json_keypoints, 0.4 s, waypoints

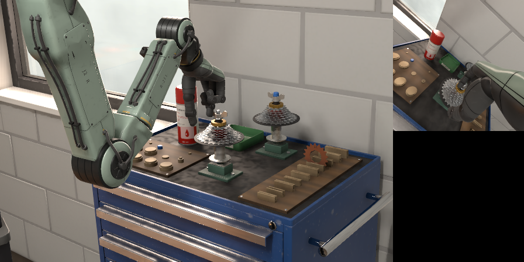R 493 246 171, 0 0 -100, 87 50 -1, 37, tips 19 17 148, 20 94 150, 8 53 90, -13 48 79. Base. Camera -190 -1109 656, 42 85 -33, 89 -46 -5
{"arm": {"points": [494.0, 246.5, 291.1, 468.5, 232.0, 171.3, 518.4, 260.4, 170.9], "thumb": [19.3, 16.6, 148.2], "index": [20.1, 93.7, 150.1], "middle": [7.9, 52.6, 89.8], "ring": [-13.4, 48.0, 79.3]}, "base": [0.0, 0.0, 0.000]}

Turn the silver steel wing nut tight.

{"arm": {"points": [501.8, 256.3, 289.7, 475.5, 241.2, 169.9, 526.8, 270.7, 169.6], "thumb": [20.1, 16.5, 148.2], "index": [19.1, 97.9, 149.7], "middle": [7.9, 52.6, 89.9], "ring": [-13.4, 48.3, 78.9]}, "base": [0.1, 0.0, 0.000]}
